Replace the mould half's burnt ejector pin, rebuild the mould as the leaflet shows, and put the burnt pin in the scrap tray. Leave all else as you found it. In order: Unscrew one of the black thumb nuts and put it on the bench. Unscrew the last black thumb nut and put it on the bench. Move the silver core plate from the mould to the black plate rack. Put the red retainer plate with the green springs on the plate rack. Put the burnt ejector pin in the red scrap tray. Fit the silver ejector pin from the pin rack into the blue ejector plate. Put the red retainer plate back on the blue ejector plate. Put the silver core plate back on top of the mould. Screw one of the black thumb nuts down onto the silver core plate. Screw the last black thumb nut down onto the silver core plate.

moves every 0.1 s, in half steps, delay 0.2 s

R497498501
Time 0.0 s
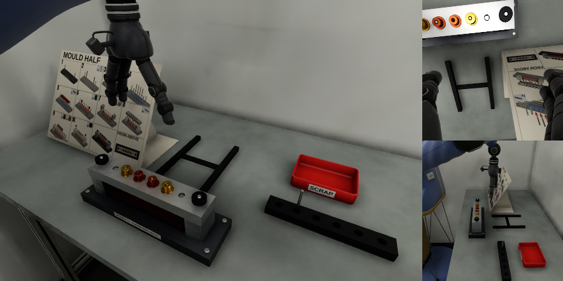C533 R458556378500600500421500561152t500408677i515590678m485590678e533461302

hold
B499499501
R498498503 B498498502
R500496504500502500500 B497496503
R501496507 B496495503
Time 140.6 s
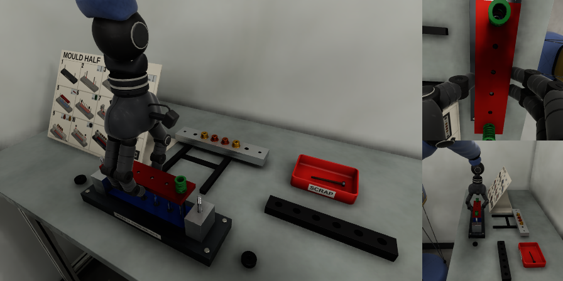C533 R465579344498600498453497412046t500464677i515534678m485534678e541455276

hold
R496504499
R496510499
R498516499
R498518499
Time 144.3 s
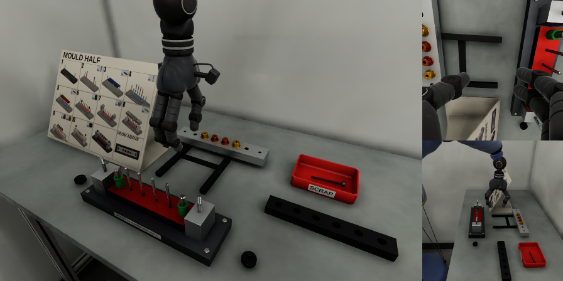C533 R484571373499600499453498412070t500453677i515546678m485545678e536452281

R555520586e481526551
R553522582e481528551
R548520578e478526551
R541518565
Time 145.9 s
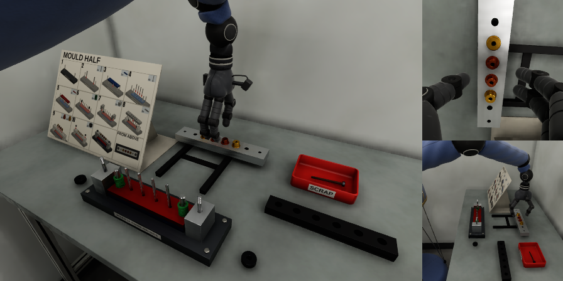C533 R505587405499600499452499412069t500453677i515545678m485545678e528465303

R498538499e504530511
R498524499500500500500
R498510499
hold
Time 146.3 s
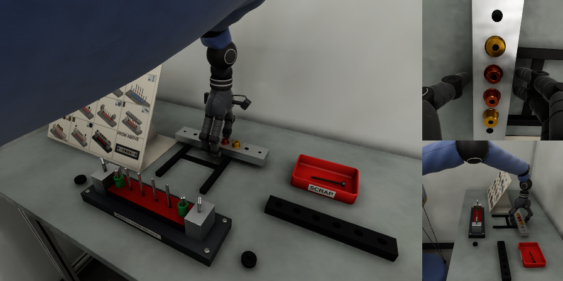C533 R505601405499600498452498412069t500453677i515545678m485545678e528473307

hold
Rt500504500i500496500m500496500
Rt500512500i500488500m500488500
R496498499t500512500i500488500m500488500
Rt500512500i500488500m500488500
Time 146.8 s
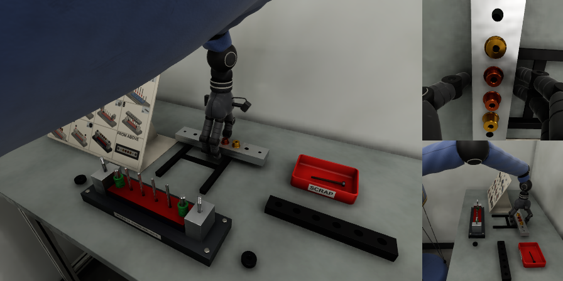C533 R505602405499600498452498412067t500454677i515544678m485544678e528474307

Rt500501500i500499500m500499500
Rt500514496i500491497m500491497
Rt500527491i500481494m500481494
Rt500536486i500474492m500474492
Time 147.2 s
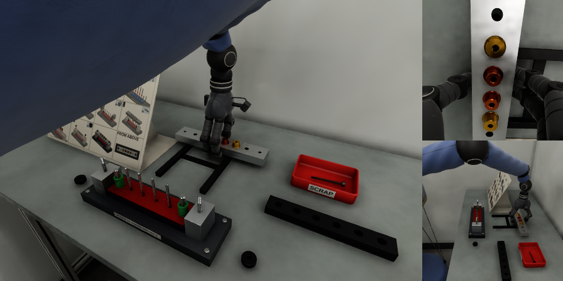C533 R505602405499600498452498412052t500461677i515536679m485536679e528474307

Rt500534487
Rt500535487i500473492m500473492
Rt500534487
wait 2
R496486499
R496474499
R497460498
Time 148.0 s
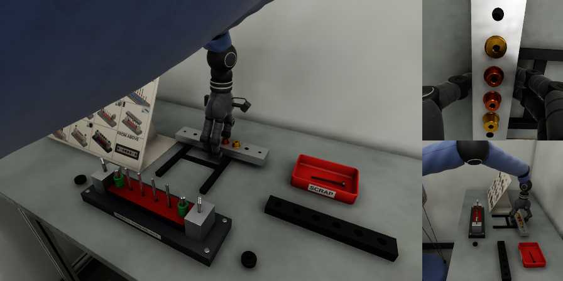C533 R505602405499600498452498412049t500464676i515535678m485535678e528474307

R498448493
R499440476
R498446458
R498450435
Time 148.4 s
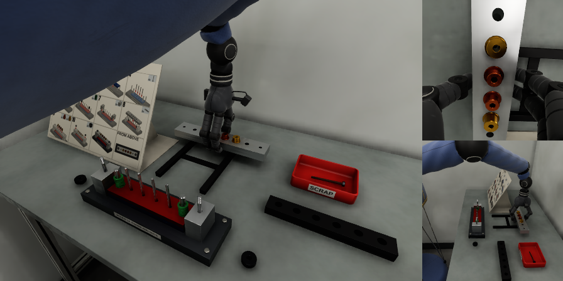C533 R505596404499600498452498412049t500464676i515535678m485536678e528471306

R493450418e534472437
R479444407e533466432
R463442405e526466434
R453440407e520468439
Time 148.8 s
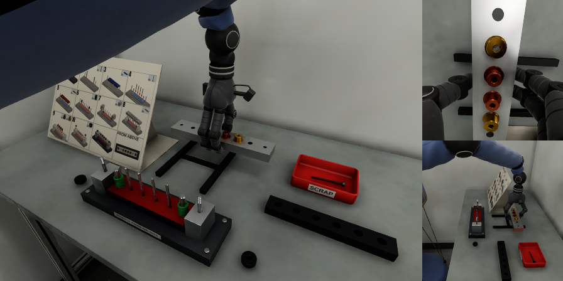C533 R504587390499600499452498412049t500464676i515535678m485536678e534465294

R447440412e516470444
R441442416e513474451
R437450418e508476458
R432464434e501482476
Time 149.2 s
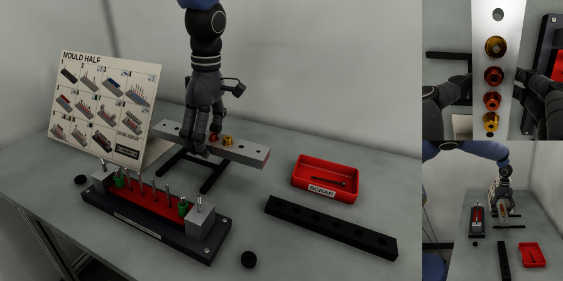C533 R495577370500600499452499412049t500464676i515535678m485536678e540457279

R430476453e495488496
R443484473e492494507
R460488484e494498508
R478490493e496500505
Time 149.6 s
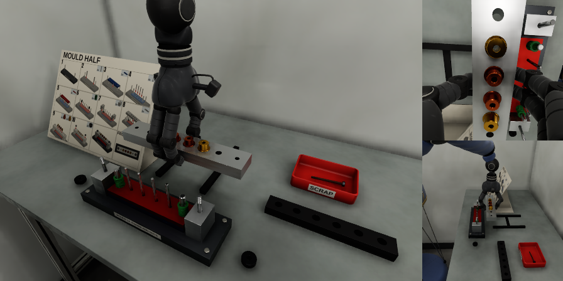C533 R483572358500600499452499412049t500464676i515536678m485536678e541453273

Re499500502
hold
hold
R484490488
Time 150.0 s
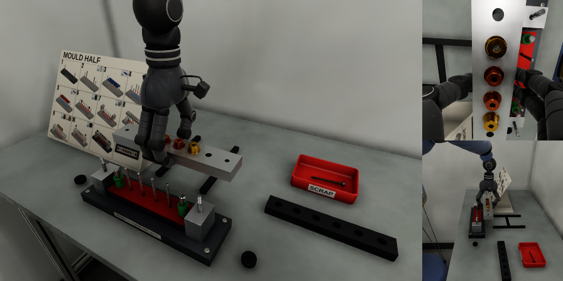C533 R478572356499600498452498412049t500464676i515536678m485536678e540452274

R469490475
R456490463e500498497
R451490459e497494498
R452492457e496496499
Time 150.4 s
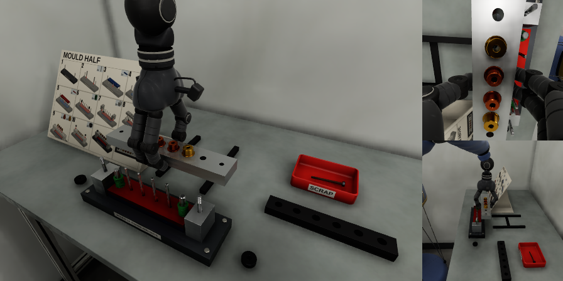C533 R474572353499600498452498412049t500464676i515535678m485536678e540452274

R460496464
R474506475
R487512487e503512505
R495506496e503508502
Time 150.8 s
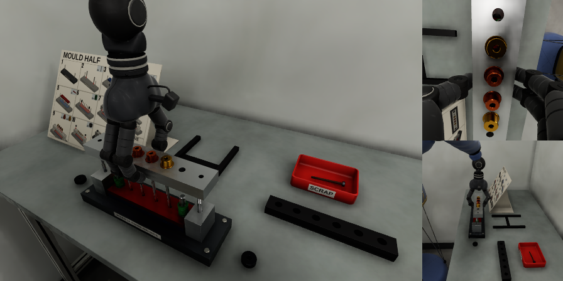C533 R465573345499600498452498412049t500464676i515536678m485536678e539451274

R497496500e503506500
Re504502495
hold
hold
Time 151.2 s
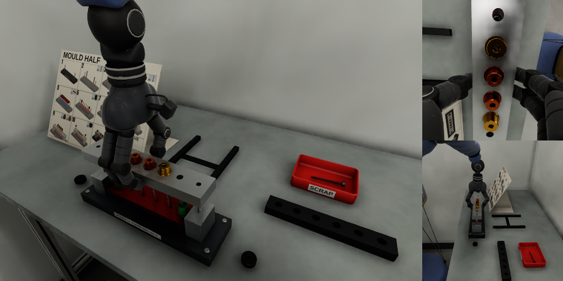C533 R465576344499600498452498412049t500464676i515535678m485536678e539452275

R498492499
R498496499
R497498498
R496498499
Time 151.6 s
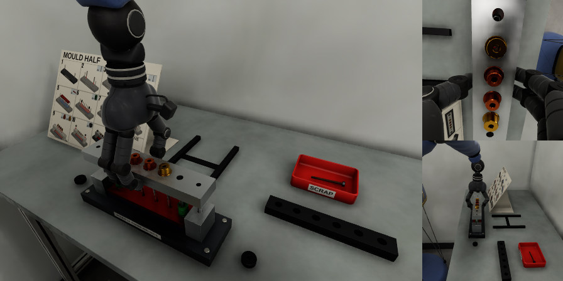C533 R465576344499600498452498412049t500464676i515535678m485536678e539452275

R496498499
R497498500
R497498500
R497498500
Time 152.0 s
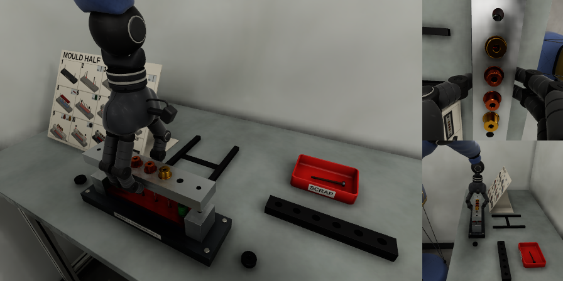C533 R465578344499600498452498412049t500464676i515536678m485536678e540453276

R498498499
R498498499
R497496500
R496496499
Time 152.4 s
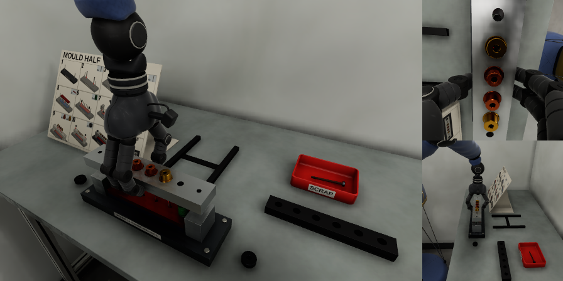C533 R465580344499600498452498412049t500464676i515536678m485536678e540455277

R496498499
R498500499t500532488i500474492m500474492
R498498499
R498496499
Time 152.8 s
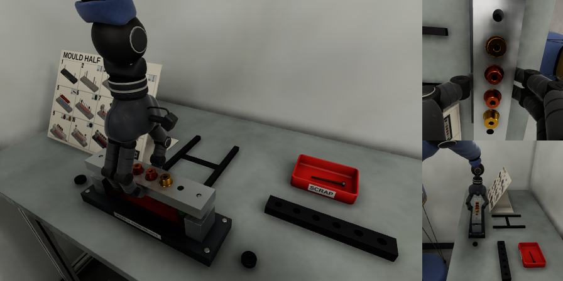C533 R465581344499600498452498412043t500467675i515533678m485533677e540456277

R496496499
R496498499
R497498500
R498498499
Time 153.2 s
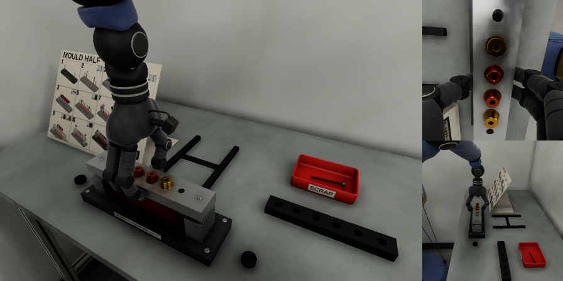C533 R465583344499600498452498412045t500466676i515534678m485534678e540457278

R498498499
R497498500
R497496500
R497504500t500525491i500480494m500480494
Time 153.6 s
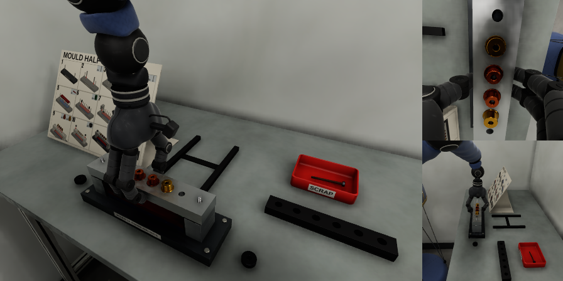C533 R465585344499600498452498412046t500466676i515535678m485535678e541458279

R497508498t500507498i500494499m500494499
R498498499t500498500i500502500m500502500
Rt500497500i500503500m500503500
Rt500496500i500503500m500503500
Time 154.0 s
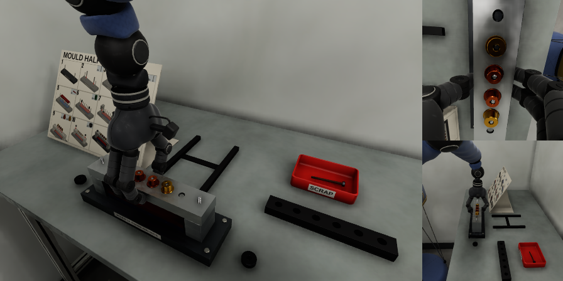C533 R465585344499600498452498412046t500466676i515534678m485535678e541459279

Rt500496500i500503500m500503500
Rt500488500i500510500m500510500
Rt500490501i500511500m500511500
Rt500493500i500507500m500507500
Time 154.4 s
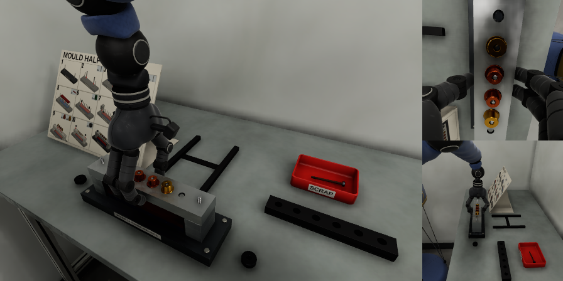C533 R465585344499600498452498412056t500461676i515539678m485539678e541459279

Rt500498500i500502500m500502500
R496496499i500499500m500499500
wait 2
R498496499
hold
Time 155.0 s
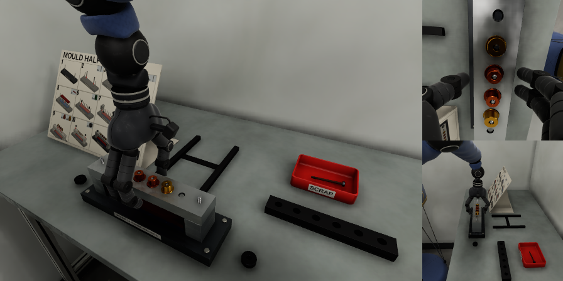C533 R465585344499600498452498412072t500452677i515547678m485547678e541459279

hold
R498484499
R498466499
R497442500501498498500
R496424499t500502500i500497500m500497500e495460468
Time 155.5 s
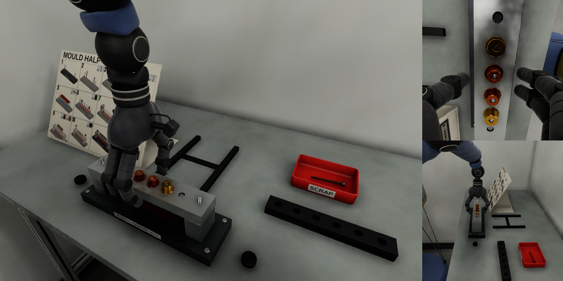C533 R465583344499600498452498412072t500452677i515547678m485547678e541458278

R505430494501500498500t500511500i500489500m500489500e501464460
R521450486t500512500i500488500m500488500e510480455
R545474472500500500500t500504500i500498500m500498500e527500440
R565488459t500511498i500490498m500491498e539512421
